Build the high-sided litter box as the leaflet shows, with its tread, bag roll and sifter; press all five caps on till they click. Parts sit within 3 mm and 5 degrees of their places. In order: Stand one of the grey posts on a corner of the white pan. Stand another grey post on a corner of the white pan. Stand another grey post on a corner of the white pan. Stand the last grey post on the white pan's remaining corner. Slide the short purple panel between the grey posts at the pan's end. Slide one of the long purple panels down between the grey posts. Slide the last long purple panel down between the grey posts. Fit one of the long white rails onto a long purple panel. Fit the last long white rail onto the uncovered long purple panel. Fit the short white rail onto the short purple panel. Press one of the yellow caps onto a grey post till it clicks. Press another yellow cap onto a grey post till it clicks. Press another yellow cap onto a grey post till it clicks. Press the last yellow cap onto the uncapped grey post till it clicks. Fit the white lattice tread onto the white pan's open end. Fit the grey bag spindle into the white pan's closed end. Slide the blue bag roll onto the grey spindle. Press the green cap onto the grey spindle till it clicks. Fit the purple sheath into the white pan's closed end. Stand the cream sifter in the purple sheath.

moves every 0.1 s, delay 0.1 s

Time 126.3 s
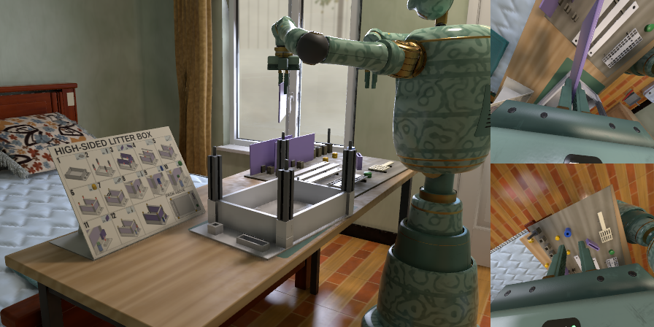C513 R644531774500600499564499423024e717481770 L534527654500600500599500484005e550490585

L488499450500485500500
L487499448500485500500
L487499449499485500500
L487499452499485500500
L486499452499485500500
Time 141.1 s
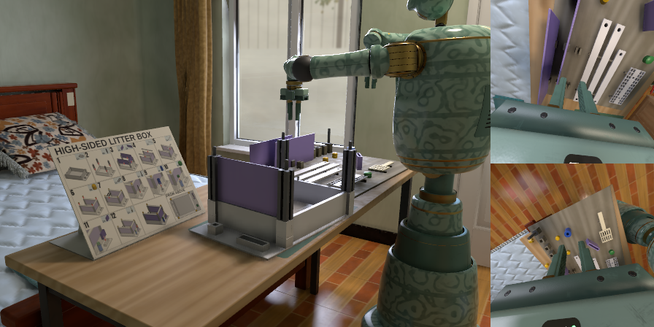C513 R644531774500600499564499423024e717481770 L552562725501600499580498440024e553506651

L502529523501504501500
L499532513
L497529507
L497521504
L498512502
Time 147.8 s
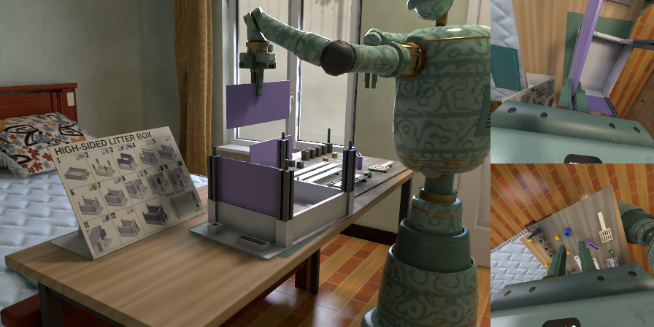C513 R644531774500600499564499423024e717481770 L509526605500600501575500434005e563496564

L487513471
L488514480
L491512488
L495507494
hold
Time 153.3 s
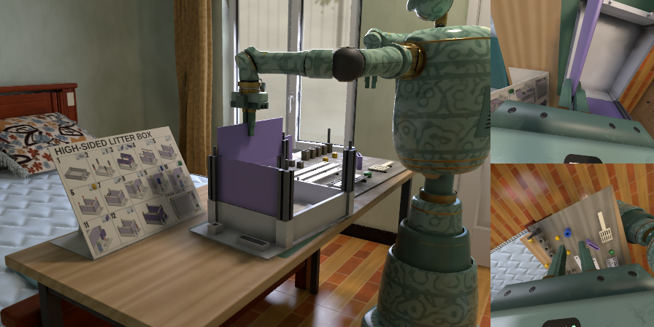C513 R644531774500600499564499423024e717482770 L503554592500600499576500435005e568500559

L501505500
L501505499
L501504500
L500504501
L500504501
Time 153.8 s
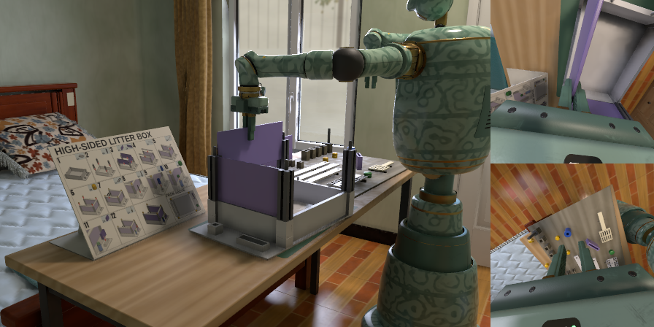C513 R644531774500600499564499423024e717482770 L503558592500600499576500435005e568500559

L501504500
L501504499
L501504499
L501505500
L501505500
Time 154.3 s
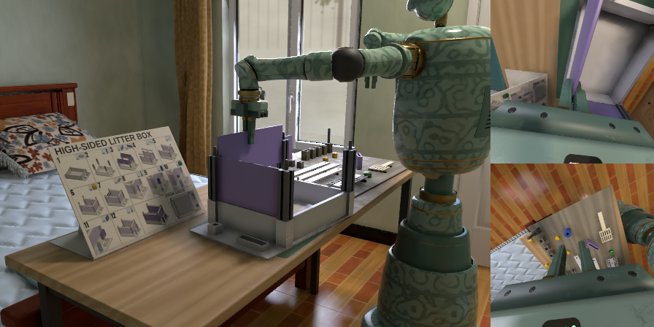C513 R644531774500600499564499423024e717482770 L503561592500600499576500435005e568500559

L500505500
L500505499
L500504499
L500504500
L500504501
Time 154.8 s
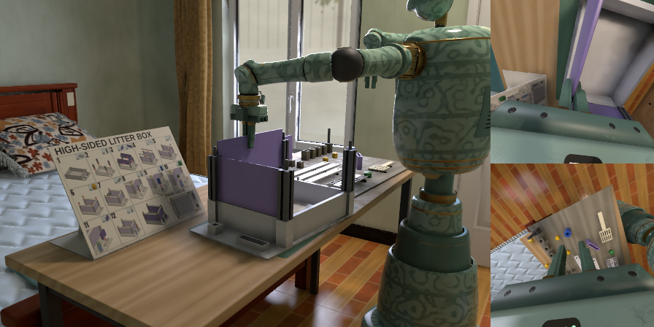C513 R644531774500600499564499423024e717482770 L503564592500600499576500435005e567500559

L500504501
L501504500
L501504500
L500504500
L500504500
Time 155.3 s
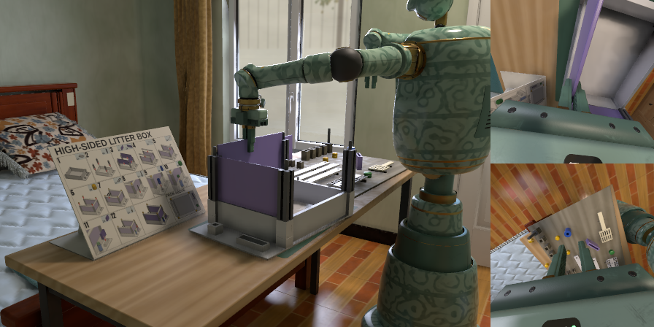C513 R644531774500600499564499423024e717482770 L503567592500600499576500435005e567500560

L501504500
L501505500
L501505500
L501505499
L501504500
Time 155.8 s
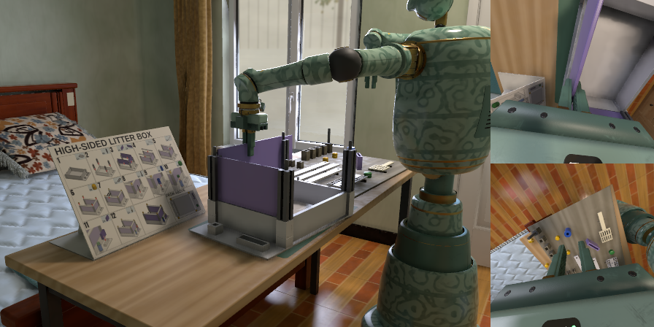C513 R644531774500600499564499423024e717482770 L503570592500600499576500435005e567501560

L500504500
L500505500
L501505500
L501504500
L501504500
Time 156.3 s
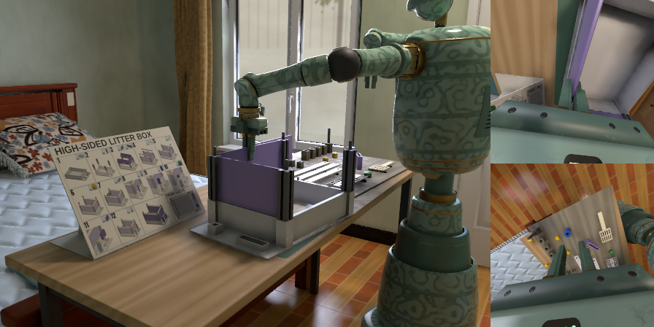C513 R644531774500600499564499423024e717482770 L503574592500600499576500435005e566501561

L501504500
L500503499
L500499500500500500500
hold
hold
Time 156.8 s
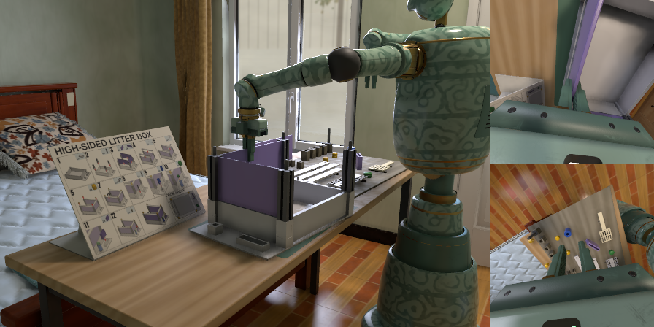C513 R644531774500600499564499423024e717482770 L503574592500600500576500435005e566501561

L501499499
hold
hold
L500499500500500500519
hold
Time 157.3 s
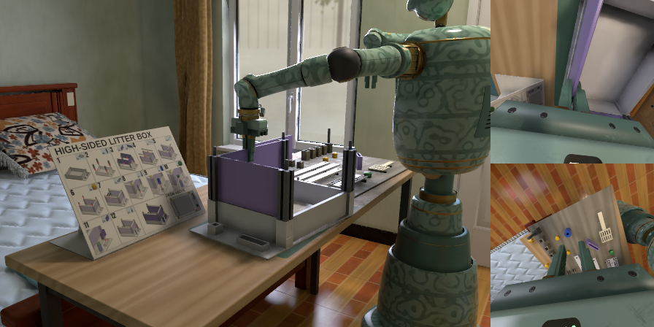C513 R644531774500600499564499423024e717482770 L503574592500600500576500435009e566501561

hold
hold
hold
hold
hold
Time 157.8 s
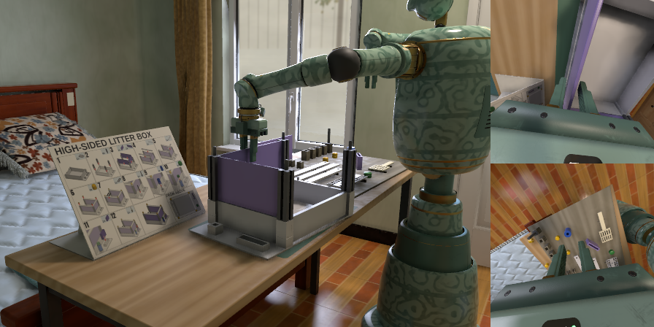C513 R644531774500600499564499423024e717482770 L503574592500600500576500435024e566501561

L500488499
L500475499
L500464499
L501458501
L503459504
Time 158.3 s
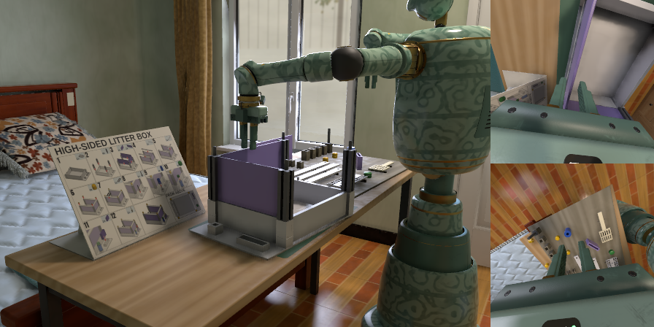C513 R644531774500600499564499423024e717482770 L503562592499600500576500435024e567500559

L506464510
L512475521
L517485532
L520492539
L523496544
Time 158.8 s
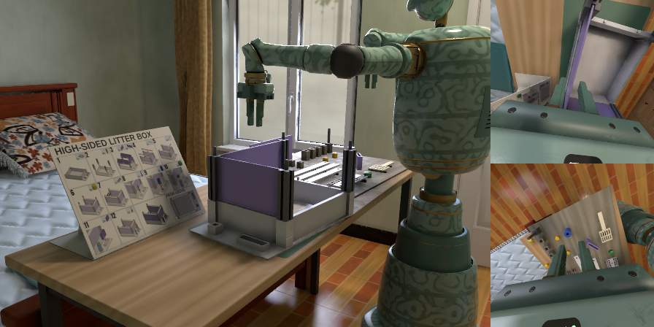C513 R644531774500600499564499423024e717482770 L509548603499600500576500435024e568498559

L524496545
L524495545
L524496545500499499500
L523498545
L522498544
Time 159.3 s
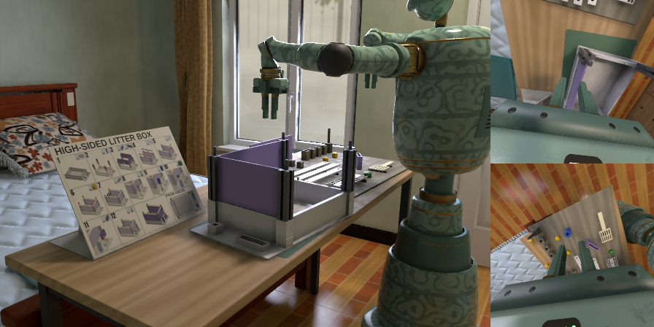C513 R644531774500600499564499423024e717482770 L521546625499600499576500435024e562497566

L521497544
L520497543
Re500500499 L518498543e483497529
L511502542e483495532
L504505543501499500500
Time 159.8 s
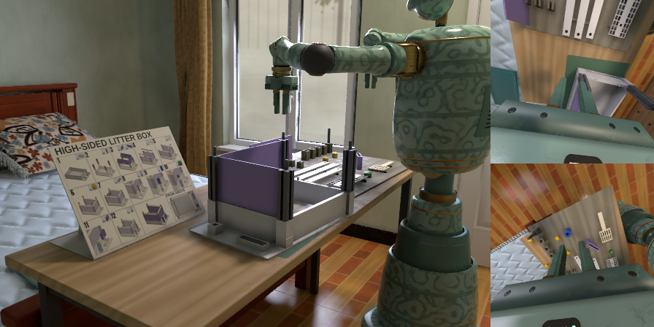C513 R644531774500600499564499423024e717482770 L533545652500600499576499435024e552497580

L498508545
L495510546
L494510546
L494510546
L494511546
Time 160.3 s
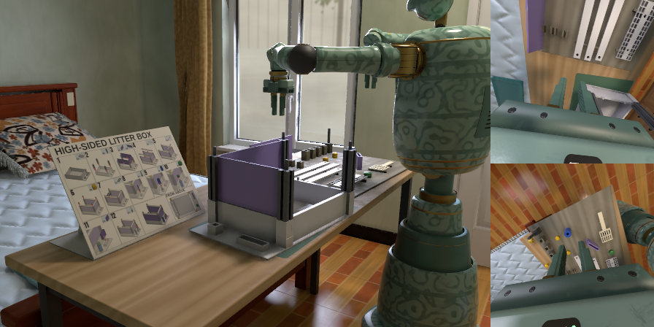C513 R644531774500600499564499423024e717482770 L531550677500600499577499436024e544497603

L495512546
L494513546
L493514545
L492515545
L491516544501499501500
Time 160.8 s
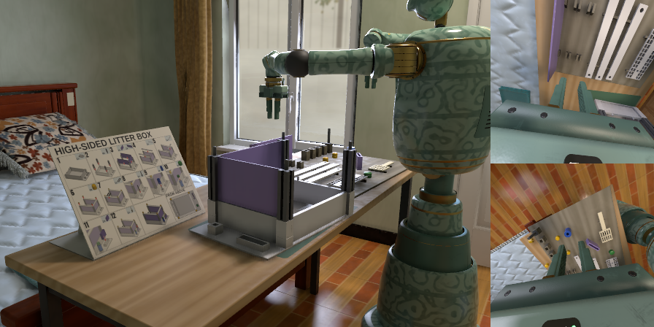C513 R644531774500600499564499423024e717482770 L528557702501600499577499436024e545501629

L493520538
L495525531
L497531522
L497533514
L497529508
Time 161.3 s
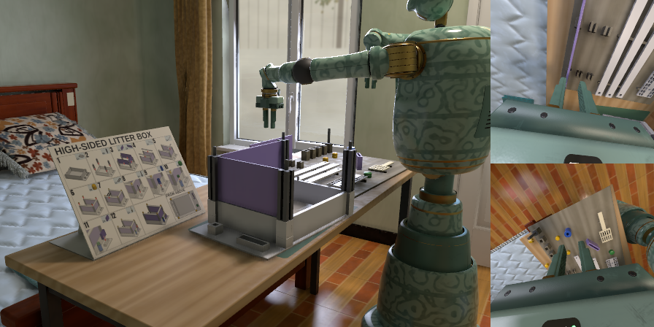C513 R644531774500600499564499423024e717482770 L526570720501600499578499437024e553508653

L498522504
L498512501
hold
hold
L500500499
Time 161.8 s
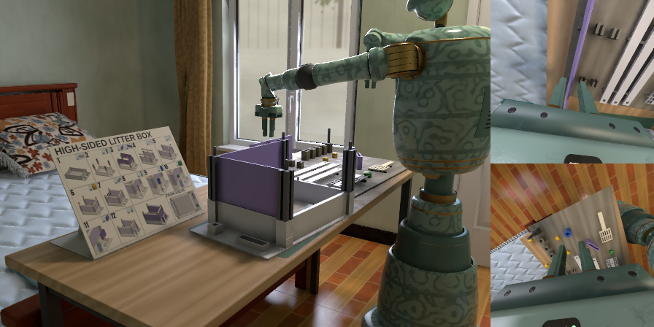C513 R644531774500600499564499423024e717482770 L525578722500600500577500437024e557513658

hold
hold
hold
L500499499
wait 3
L501508499
L502517498500500500503
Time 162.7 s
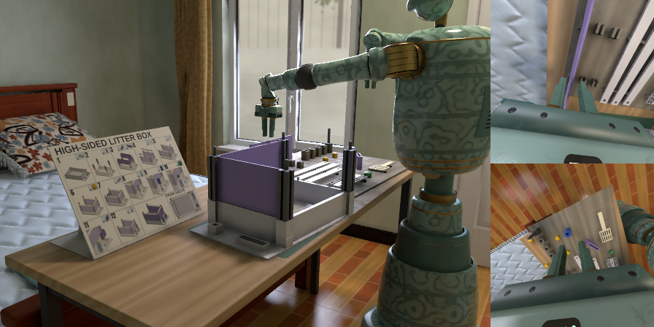C513 R644531774500600499564499423024e717482770 L525579722500600500578500437024e557513657

L503522498
L501521499500500500489
L501521500
L500517500
L500511500
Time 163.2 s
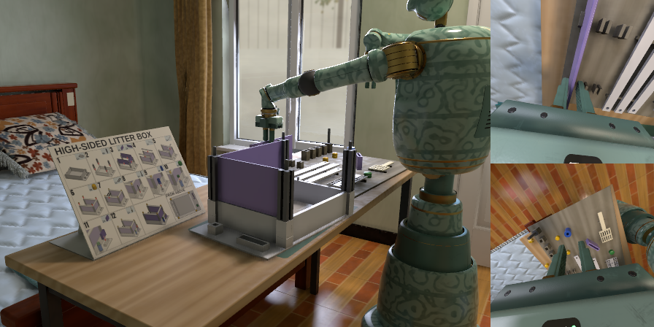C513 R644531774500600499564499423024e717482770 L526590721500600499577499437016e560518659

L500503500
hold
hold
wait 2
L500499500501500500484
hold
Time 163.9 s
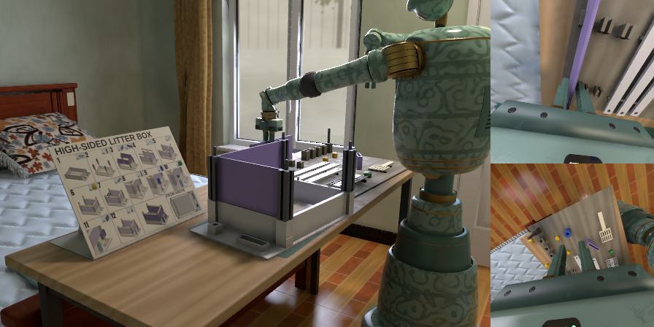C513 R644531774500600499564499423024e717482770 L526592721500600500578500437016e561520661

L500500499500500500500
hold
hold
hold
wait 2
L500488500
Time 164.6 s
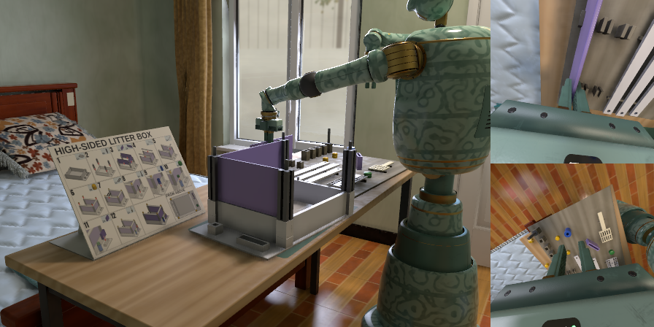C513 R644531774500600499564499423024e717482770 L526592721500600500578500437005e561520660

L501475501e490485492
L500461501
L500452499
L500449496
L500450492
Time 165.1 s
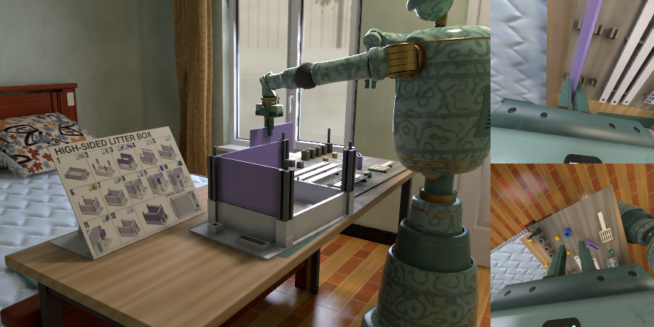C513 R644531774500600499564499423024e717482770 L526574721499600500578500437005e556512656

L500450491
L501450491
L503452489e493473487
L504456485
L506464476
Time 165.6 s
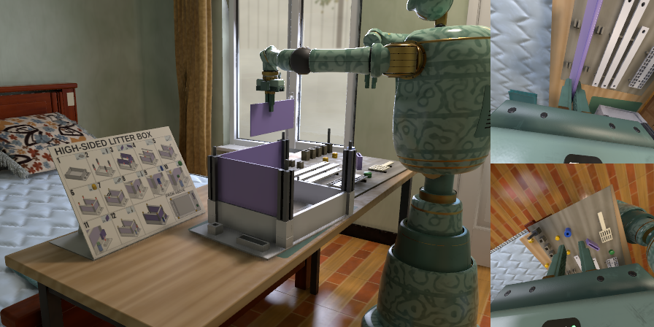C513 R644531774500600499564499423024e717482770 L526549716499600500577500437005e550499648

L509474467
L511481460
L513486456
L514488453
L514488452
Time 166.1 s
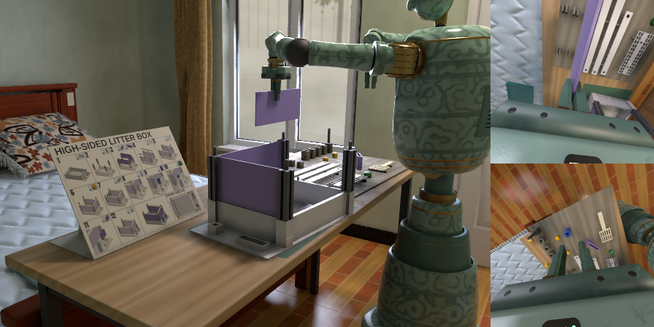C513 R644531774500600499564499423024e717482770 L530538698499600501577501437005e545492627

L515488452499501499500
L515487452
L513487451
L511488452
L511488452
